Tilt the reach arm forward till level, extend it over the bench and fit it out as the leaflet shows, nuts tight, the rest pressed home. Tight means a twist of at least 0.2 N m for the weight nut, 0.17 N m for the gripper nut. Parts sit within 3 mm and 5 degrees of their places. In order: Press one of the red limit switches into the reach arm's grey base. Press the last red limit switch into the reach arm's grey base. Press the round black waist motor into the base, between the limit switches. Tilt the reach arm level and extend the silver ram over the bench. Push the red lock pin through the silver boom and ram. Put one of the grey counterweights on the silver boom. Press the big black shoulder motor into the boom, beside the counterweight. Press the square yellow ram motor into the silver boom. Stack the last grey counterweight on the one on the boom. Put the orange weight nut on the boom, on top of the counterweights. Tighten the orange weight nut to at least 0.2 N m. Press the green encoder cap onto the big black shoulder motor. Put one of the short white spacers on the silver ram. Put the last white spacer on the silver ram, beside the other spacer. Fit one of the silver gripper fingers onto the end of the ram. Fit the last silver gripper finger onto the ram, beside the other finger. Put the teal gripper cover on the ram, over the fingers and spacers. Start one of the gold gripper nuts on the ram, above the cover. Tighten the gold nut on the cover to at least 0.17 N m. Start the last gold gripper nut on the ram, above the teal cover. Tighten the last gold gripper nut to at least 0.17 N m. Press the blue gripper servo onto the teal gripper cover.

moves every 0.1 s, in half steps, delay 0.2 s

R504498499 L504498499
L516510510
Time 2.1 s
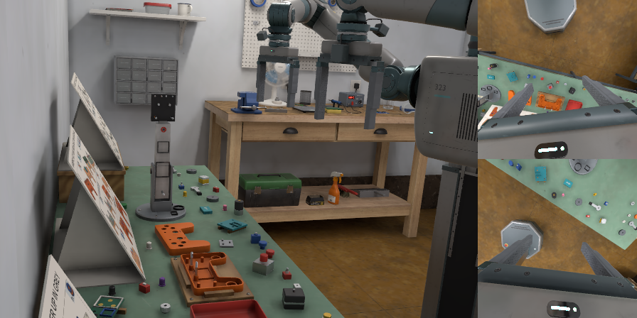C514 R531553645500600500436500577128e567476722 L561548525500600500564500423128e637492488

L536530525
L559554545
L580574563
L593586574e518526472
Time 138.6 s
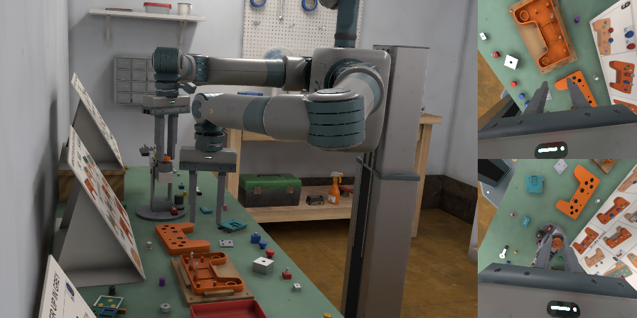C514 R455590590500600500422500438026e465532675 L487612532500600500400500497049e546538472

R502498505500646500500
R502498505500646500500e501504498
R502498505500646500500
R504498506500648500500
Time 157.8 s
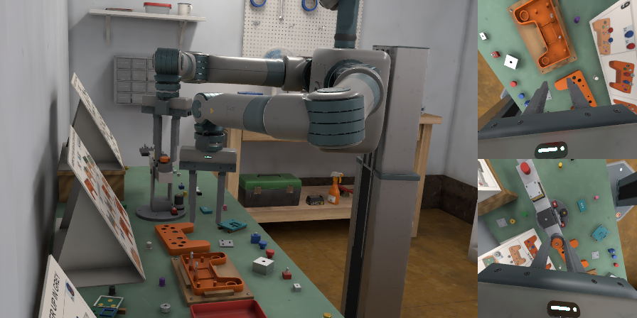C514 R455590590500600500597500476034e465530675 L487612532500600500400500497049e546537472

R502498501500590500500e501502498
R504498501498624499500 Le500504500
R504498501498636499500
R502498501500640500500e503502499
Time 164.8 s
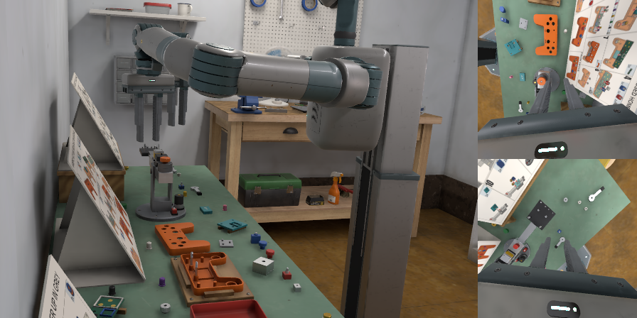C514 R452579674500600499565500576035e481529752 L442575585501600500417500444034e489522516

R499528645e586514588 L416550604499470502500e449518632
R499564620500504500500 L437588580499468504500
R499600589 L459620552501468504500
R502628549503504499500 L478642522501468504500
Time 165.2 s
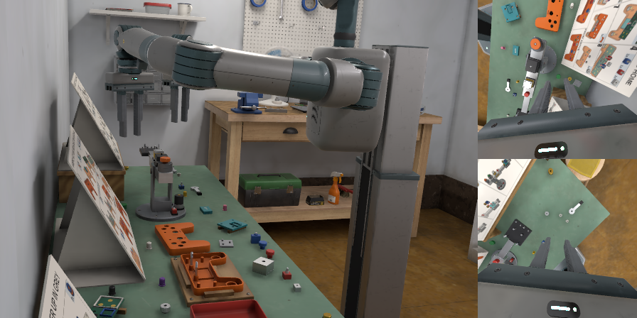C514 R451581700500600500566500575035e496530770 L426578604501600500428501430034e479521539

R501638522 L490648505501470503500
R502632505502502501500 L499638497501474503500e502580505
R504614501 L503620499501478503500e502564507
R504586501499502502500 L504588499501484503500
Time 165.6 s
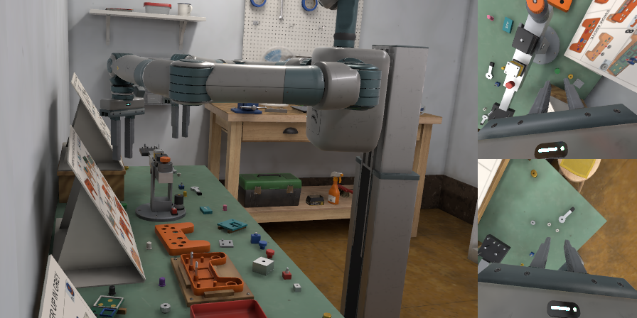C514 R451600712501600500567500574035e504538777 L420599611501600499442500418034e476534547

R504560499 L504562499499488502500
R503532499 L503534497
R501514496
hold
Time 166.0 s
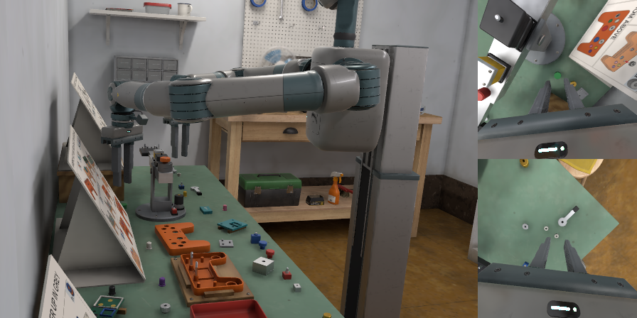C514 R451617712500600500568500573035e505545777 L420617611500600500452500412034e476543547

hold
hold
hold
hold
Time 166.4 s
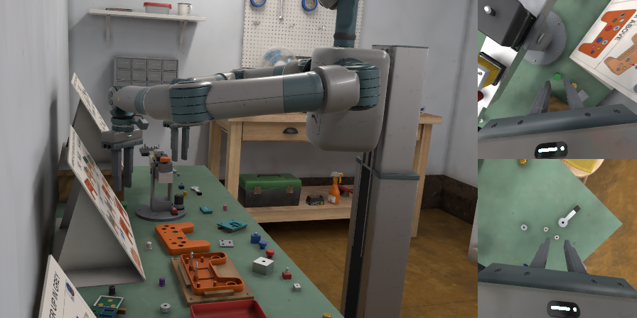C514 R451619712500600500568500573035e506546777 L420619611500600499453499412034e476544547

hold
R502496494 L502498494
hold
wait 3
L505516498
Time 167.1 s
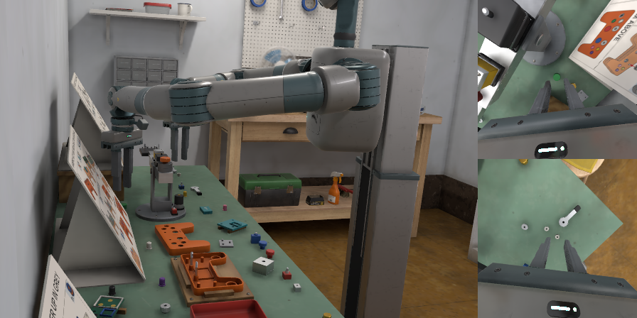C514 R451619711500600500568500573035e505546777 L420619611500600499453499412034e476544547

R501498498 L506534496
L506556496
L505564498
L504558499
L504544499502500501500
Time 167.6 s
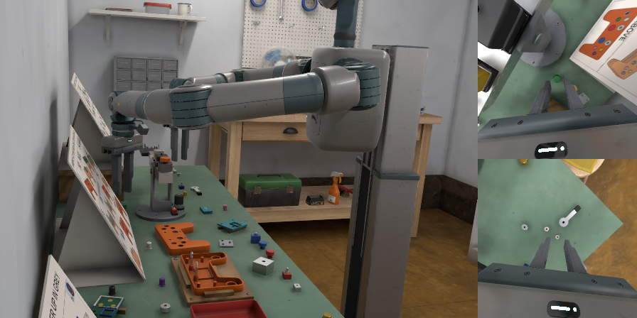C514 R451619711500600500568500573035e505546777 L420624610500600499453499412034e477547547

L503526497
hold
hold
hold
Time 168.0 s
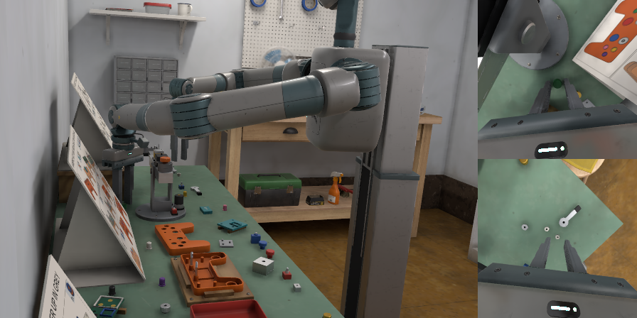C514 R450619711500600500568500573035e505546777 L421632610500600500453500412034e478552548

hold
L503498499500500500466
hold
hold
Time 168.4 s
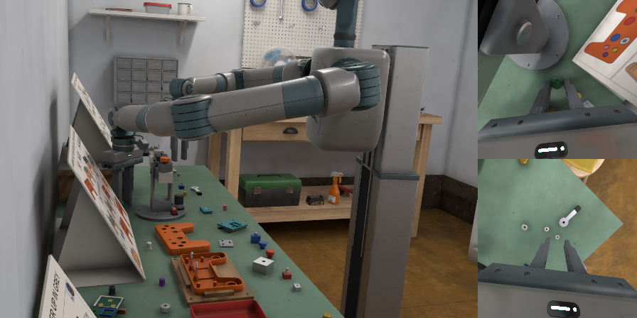C514 R450619711500600500568500573035e505546777 L421633610500600500453500412034e478552548

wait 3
L503468499500502500500
L503434499500504500500
L500394500500508500500e491438495
Re493492496 L503368499500512500500
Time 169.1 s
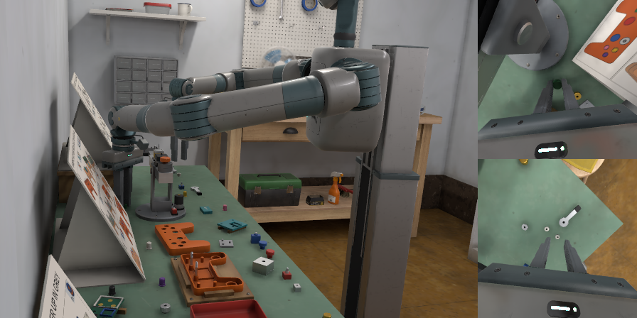C514 R450619711500600500568500573035e505546777 L421632610500600500453500412023e478552547

L503354499500514500500
L505348498501516498500
L511348498501516498500
L525352496500516500500
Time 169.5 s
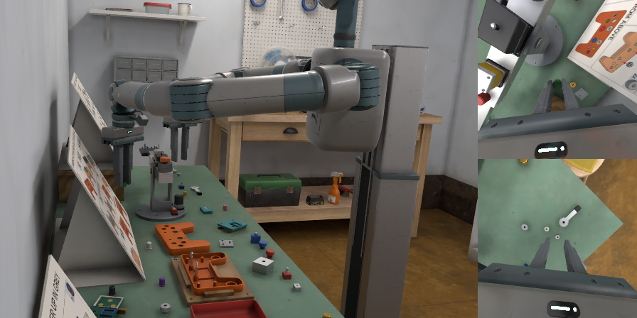C514 R450619711500600500568500573035e505545777 L421612610499600500448500415023e477540545

L556372490498516499500e510432472
L590400484498516499500e519444450
L613440479501514498500
L619474479501512498500
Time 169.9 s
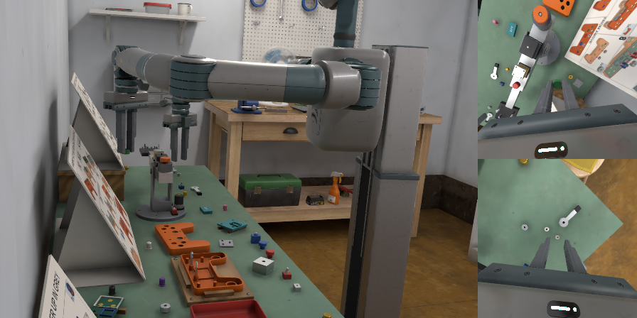C514 R450619711500600500568500573035e505545777 L424588610499600500440500420023e477527542

L608502480501510496500
L587520485499510497500
L556530490
L531530496
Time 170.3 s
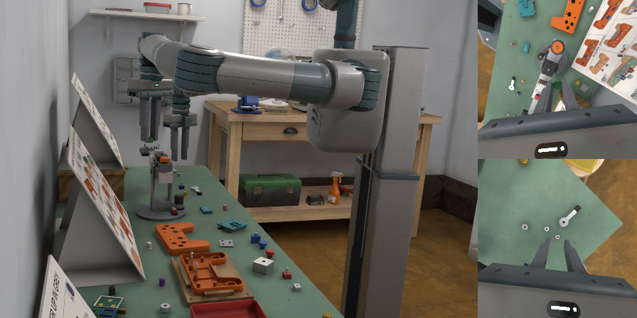C514 R451619711500600500568500573035e505545777 L442581607499600500434499425023e481523531

L514522496
L505512498501500498500
hold
hold
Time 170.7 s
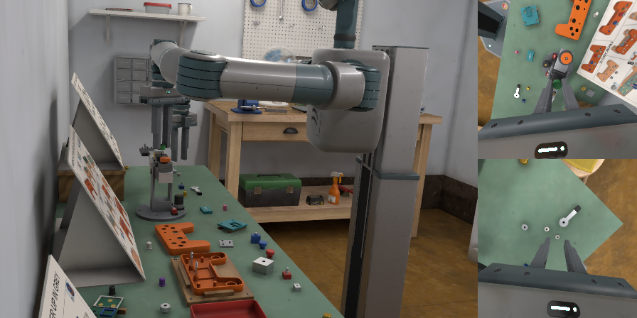C514 R450619711500600500568500573035e505546777 L449585606500600500432499427023e482526528

L503498499
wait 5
L505502498
L507504498
L507506498
L505506498
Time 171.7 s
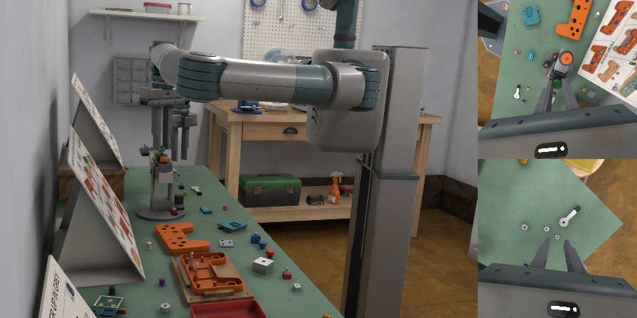C514 R450619711500600500568500573035e505546777 L449586606500600500432500427023e482527528

L503508497
L503508499
L503510499
L503508499
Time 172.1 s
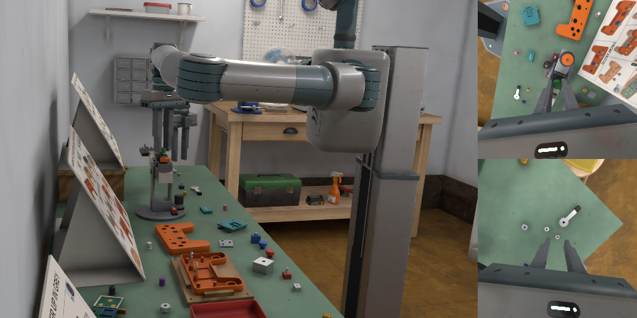C514 R450619711500600500568500573035e505546777 L450588606500600500432500427023e483528528

L503506499
hold
hold
L503510499
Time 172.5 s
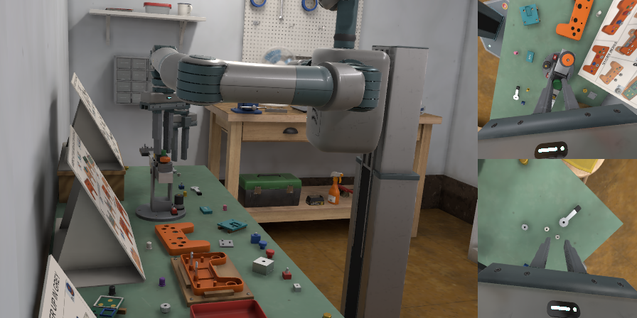C514 R451619711500600500568500573035e505545777 L450589606500600500432500427023e483529528

L503514499
L503516499
hold
hold
hold
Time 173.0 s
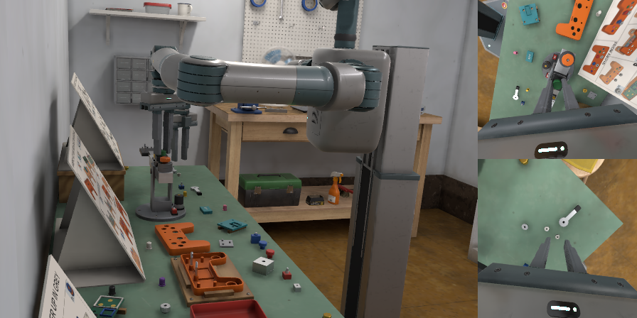C514 R451619711500600500568500573035e505545777 L450589606500600500432500427023e483529528

hold
L504504499
L504496499
L504492499
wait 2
L503492499500500500510
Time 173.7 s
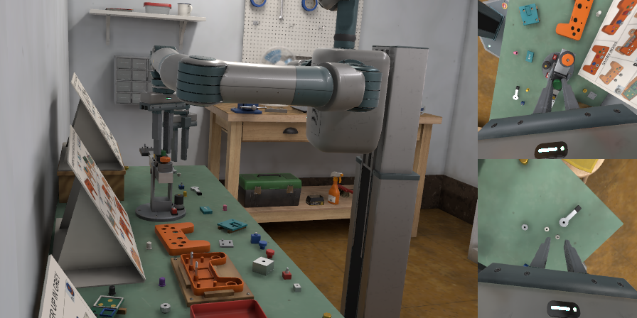C514 R450619711500600500568500573035e505546777 L450589606500600500432500427023e483529528

hold
L503496499
hold
hold
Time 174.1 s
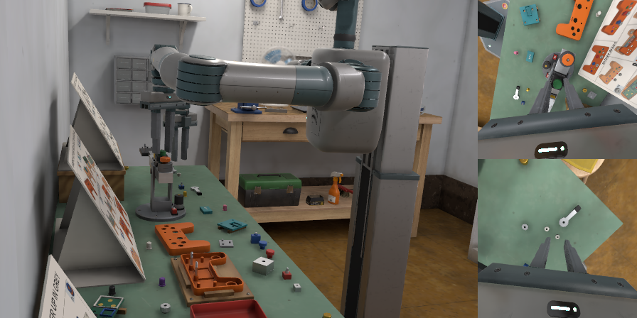C514 R451619711500600500568500573035e505545777 L450588606500600500432500427033e483528528

hold
R503514499500500500487
R503534499
R503556499
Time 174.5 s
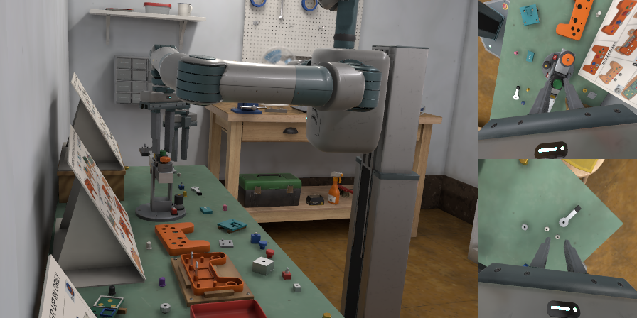C514 R450619711500600500568500573035e505546777 L450589606500600500432500427033e482529528

R501564496
R503558499
R503544499
R503526499
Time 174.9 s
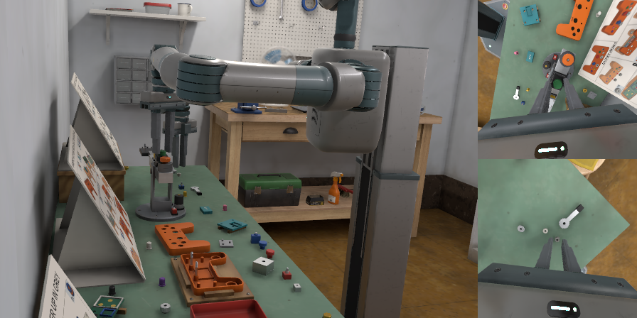C514 R451627711501600500568500573022e505549776 L450589606500600500432500427033e482529528

hold
hold
hold
hold
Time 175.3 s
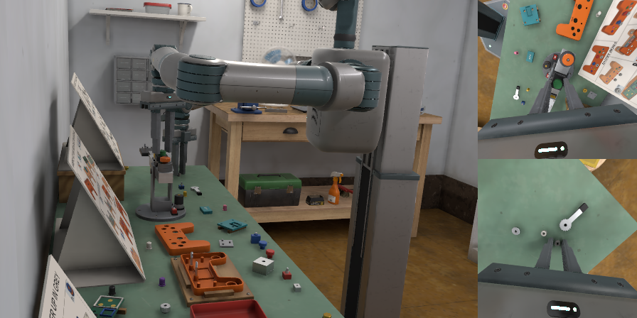C514 R451633711500600500568500573022e505552776 L450589606500600500432500427033e482529528

R503498499502500501477
hold
hold
hold
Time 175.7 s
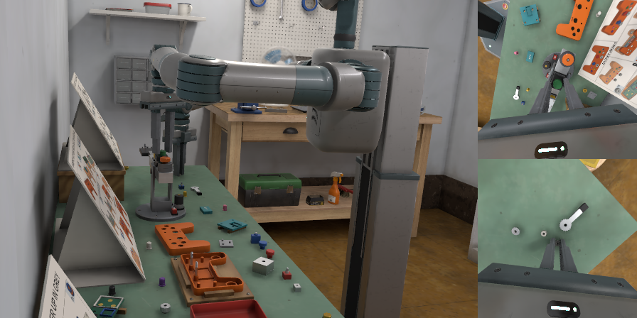C514 R451633711500600500568500573012e505552776 L450589606500600500432500427033e482529528

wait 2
R503464499 L503468497502502501540
R503426499e497466503 L508442494502506501540e503464497
R501382498e497450508 L531438479500530500540
R501356498e492442504 L557460462500558500512
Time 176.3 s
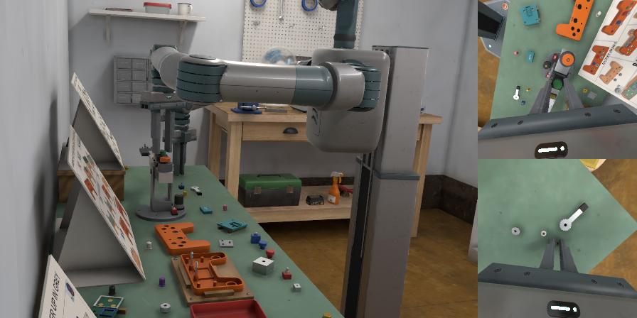C514 R451632711500600500568500573012e505551776 L450588606500600500432500427033e483528528

R502340494e489440501 L572482449500578500500
R498336487e481436494 L578492446500586500500
R486348461 L576500452500588500500
R471370431 L571508459500590500500
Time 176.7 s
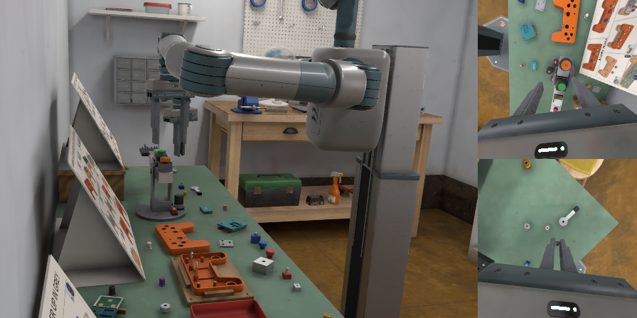C514 R450610711499600500568500573012e505542777 L457580601500600500415500448074e486523522

R455410396 L564516467500590500500
R443448369 L558522471499588497500
R438476354 L554528478499588497500
R435492349e401490369 L553530482499588497500
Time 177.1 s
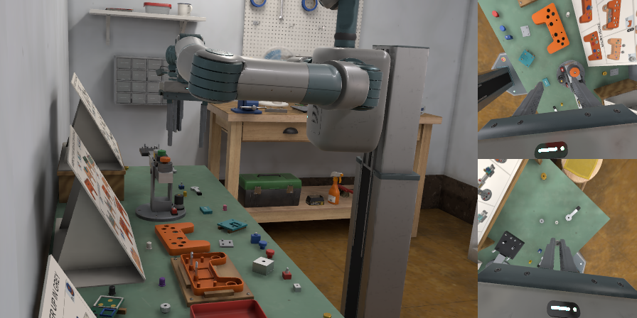C514 R446588702500600500568500573012e495533770 L469581594499600500400499497074e491526513

R438498354 L551530486500590500500e514522477
R443502364 L553532486500590500500
R451510384 L551532486500590500500
R462518407 L551534488500588500500
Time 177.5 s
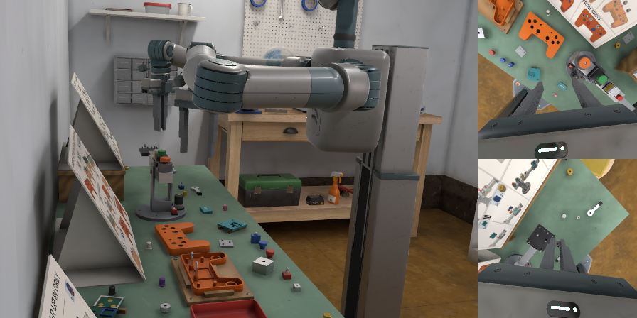C514 R435585677501600501568499573012e479531748 L477586591500600500412500547074e494530509

R476526441 L549538487501588498500
R487530470 L549540487500588500500
R495522490 L548546485500590500500
R501512498 L548550485500590500500
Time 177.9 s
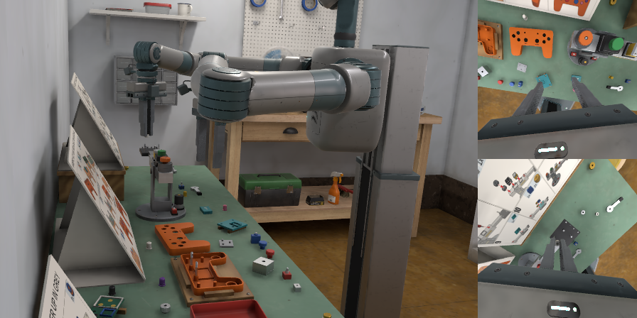C514 R428588660501600501568499573012e471532732 L486592589500600500447500585074e497534505

L546558482500590500500
L544562481500588500500
L543568479500588500500
L541568478500586500500
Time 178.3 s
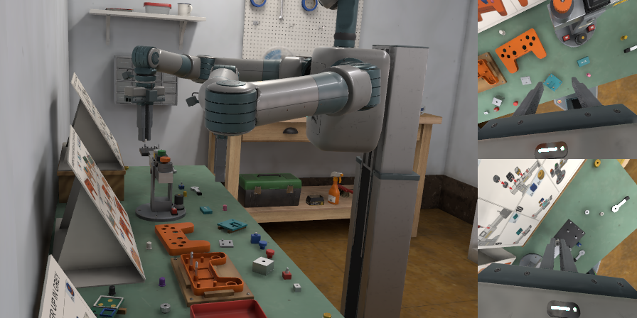C514 R427591659500600500568500573012e470534731 L493601586500600500497500600074e500540502

L538562481500578500500
L533554484500568500500
L525542489500550500500
L517532493500534500500
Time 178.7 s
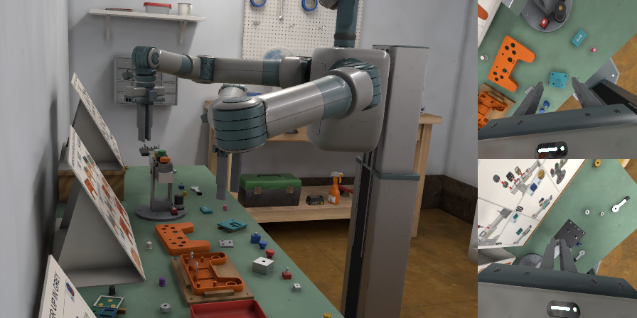C514 R427591659500600500568500573012e470534731 L500612582500600500546500589074e505548498

L510520497
hold
hold
hold
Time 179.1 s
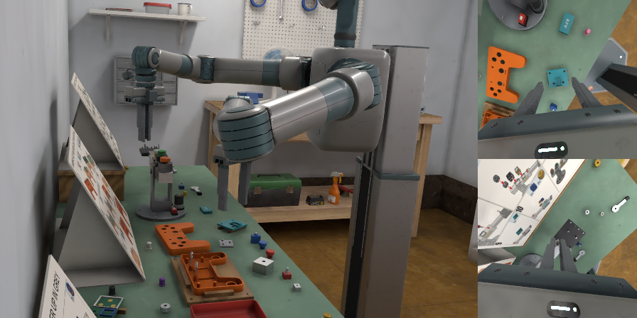C514 R427591659500600500568500573012e470534731 L503619581500600500566500575074e508551496

L502498501
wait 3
R501498503 L501498503
hold
hold
R503498503 L501498503
hold
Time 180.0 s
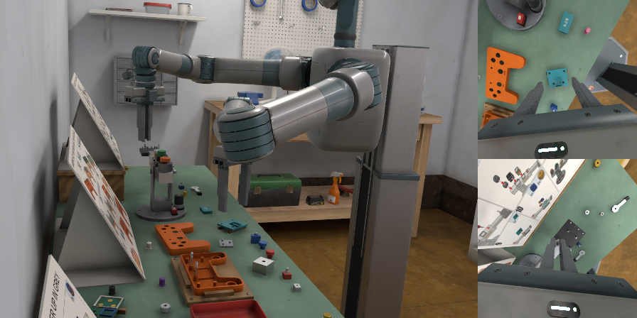C514 R427591659500600500568500573012e470534731 L503619581500600500566500575074e508552496

hold
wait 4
R501502503
R503504503
R503506503
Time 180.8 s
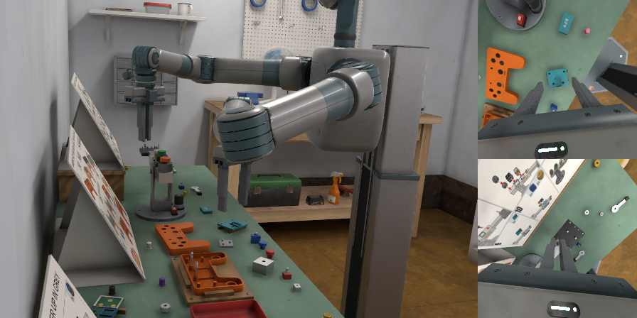C514 R427591659500600500568500573012e470534732 L503619581500600500566500575074e508552496

R504506501
R502506501
R502508501
R502510501
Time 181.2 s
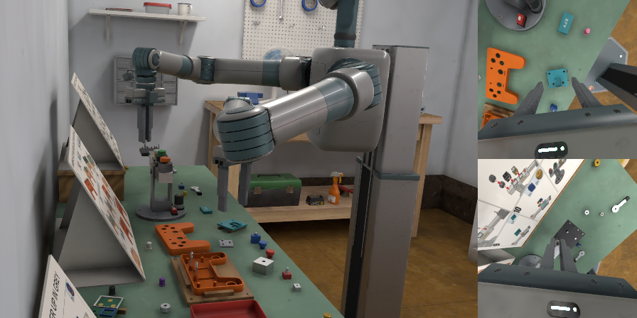C514 R427592659500600500568500573012e471534732 L503619581500600500566500575074e508552496

R504512501
hold
hold
R502500501
